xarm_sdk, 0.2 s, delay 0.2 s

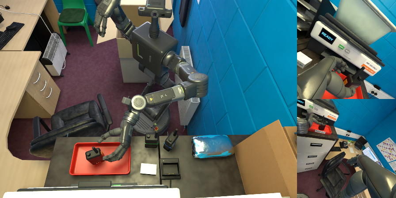R 304 11 261, 0 0 -100, 100 0 0, 96, tips 15 -12 123, 21 106 124, 4 106 125, -13 107 122, -28 104 102. L 676 369 110, 91 -33 -26, -35 -94 -3, 58, tips 15 -11 125, 22 -83 126, 4 -83 125, -12 -83 122, -27 -86 109. Camera 705 613 796, -39 -35 -85, -69 72 2
right.set_servo_cartesian([303.7, 11.2, 260.8, 180.0, 0.1, 90.1])
right.set_gripper_position(850)
right.move_thumb(14.9, -11.9, 123.1)
right.move_index(21.1, 105.6, 124.2)
right.move_middle(3.9, 106.2, 125.3)
right.move_ring(-12.6, 106.7, 121.6)
right.move_little(-28.2, 104.3, 102.2)
left.set_servo_cartesian([675.8, 368.6, 110.0, -172.4, -75.1, -27.5])
left.set_gripper_position(510)
left.move_thumb(15.4, -10.6, 124.7)
left.move_index(21.6, -83.2, 125.8)
left.move_middle(3.9, -83.2, 125.3)
left.move_ring(-12.3, -83.4, 121.8)
left.move_little(-27.4, -86.2, 109.4)

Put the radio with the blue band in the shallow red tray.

right.set_servo_cartesian([302.5, 9.8, 261.0, 179.9, 0.0, 90.1])
left.set_servo_cartesian([571.9, 355.6, 120.5, -175.9, -74.8, -11.3])
left.set_gripper_position(513)
left.move_thumb(15.4, -9.9, 124.7)
left.move_index(21.5, -82.7, 125.8)
left.move_middle(4.0, -82.7, 125.3)
left.move_ring(-12.3, -83.6, 121.8)
